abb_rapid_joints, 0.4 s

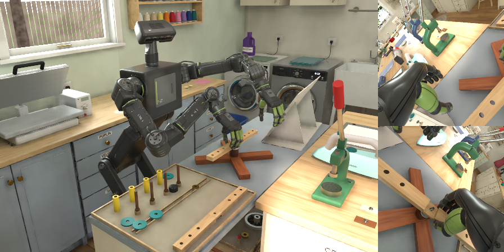R joints 58 20 -49 109 29 -108 50, 508 -77 86, -2 -7 -100, 100 4 -2, 25, tips 15 27 124, 21 68 125, 4 67 125, -12 66 121, -28 65 110. L joints 103 31 -96 85 78 -61 39, 601 93 154, 0 0 -100, -94 35 0, 65, tips 15 -7 125, 21 -86 125, 4 -86 126, -12 -87 122, -27 -89 109. Torso joints 403. Base. Camera 1088 -1209 663, -54 76 -36, 82 57 -2
T_ROB_R: MoveAbsJ [57.8,19.7,-49.4,108.7,29.4,-107.7,50.3], vmax, fine, tool0;
T_ROB_R: g_MoveTo 25.5;
T_ROB_R: Set_thumb [15.4,27.1,124.0];
T_ROB_R: Set_index [21.0,68.2,124.8];
T_ROB_R: Set_middle [3.7,67.0,125.5];
T_ROB_R: Set_ring [-12.4,65.9,121.2];
T_ROB_R: Set_little [-28.0,64.8,109.5];
T_ROB_L: MoveAbsJ [102.6,31.2,-96.1,85.5,78.2,-61.1,39.1], vmax, fine, tool0;
T_ROB_L: g_MoveTo 64.6;
T_ROB_L: Set_thumb [15.2,-6.7,124.6];
T_ROB_L: Set_index [21.2,-86.4,125.5];
T_ROB_L: Set_middle [4.1,-86.2,125.5];
T_ROB_L: Set_ring [-12.4,-86.6,121.6];
T_ROB_L: Set_little [-27.4,-89.1,109.2];
Set_torso [403.1];
Set_base [0.0,0.0,0.0];

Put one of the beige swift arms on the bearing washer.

T_ROB_R: MoveAbsJ [57.1,20.0,-49.7,108.9,28.9,-107.0,50.5], vmax, fine, tool0;
T_ROB_R: g_MoveTo 10.9;
T_ROB_R: Set_thumb [16.5,67.3,105.9];
T_ROB_R: Set_index [20.3,46.3,116.9];
T_ROB_R: Set_middle [4.4,53.7,120.4];
T_ROB_R: Set_ring [-12.3,60.6,120.0];
T_ROB_R: Set_little [-27.9,64.7,109.5];
T_ROB_L: g_MoveTo 64.9;
T_ROB_L: Set_thumb [15.3,-6.2,124.7];
T_ROB_L: Set_index [21.2,-86.9,125.6];
T_ROB_L: Set_middle [4.2,-86.8,124.9];
T_ROB_L: Set_ring [-12.4,-86.8,121.6];
T_ROB_L: Set_little [-28.0,-89.6,108.9];
